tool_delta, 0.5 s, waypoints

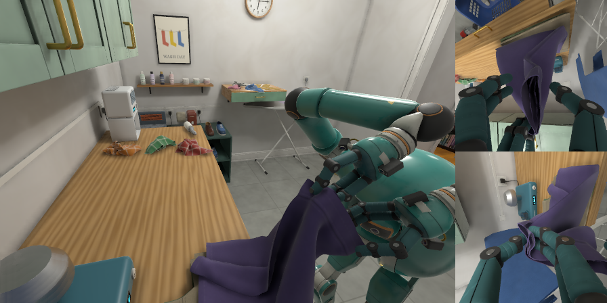R 183 236 316, -81 54 -21, 52 84 14, 0, tips 0 -11 145, 12 4 147, -12 4 146. L 260 319 288, -83 55 6, -18 -16 -97, 60, tips 0 39 145, 12 -38 146, -12 -38 146. Base. Camera 1433, 1 44 90, 100 -3 0

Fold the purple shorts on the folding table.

R500500499500500500500t500528483i500478487m500480488 L500501513500500500498t500498500i500502500m500502500 B500500500
